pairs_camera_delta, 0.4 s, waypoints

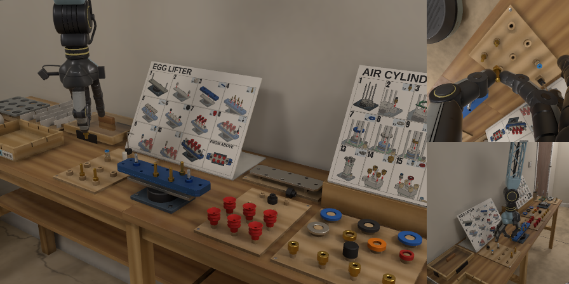R -346 -53 1315, 1 93 37, -8 -37 93, 3, tips 0 -15 175, 30 94 176, 0 12 178, -30 97 176. Base. Camera 1381, -1 -93 -36

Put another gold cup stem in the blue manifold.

position x=+59 y=+9 z=-24 rotation rx=+0.4 ry=-0.6 rz=+0.1 grip=-3 thumb thumb_x=+0 thumb_y=+7 thumb_z=-3 index index_x=+0 index_y=+0 index_z=+0 middle middle_x=+0 middle_y=-11 middle_z=-4 ring ring_x=+0 ring_y=+0 ring_z=+0 | base forward=+0 left=+0 turn_left=+0.0
